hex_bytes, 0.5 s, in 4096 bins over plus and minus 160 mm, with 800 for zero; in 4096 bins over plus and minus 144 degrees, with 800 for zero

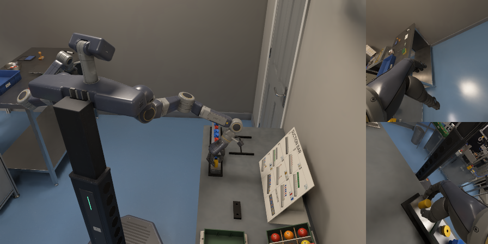R 163 1101 1220, 0 100 1, -94 0 -35, 26, tips 14 27 124, 24 68 125, 6 68 125, -10 42 56, -22 42 51. L -700 838 1704, 0 100 0, 25 0 -97, 96, tips 15 12 123, 21 -106 124, 4 -106 125, -13 -107 122, -28 -104 102. Base. Camera 2023, -1 56 83, 100 2 0

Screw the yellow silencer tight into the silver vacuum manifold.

7EB80C8048047FF507AA980D7F78008008008008008008008017E485D7F77EC8507F97F8805800800800000800800800800800800800800800800800800800800800800800800
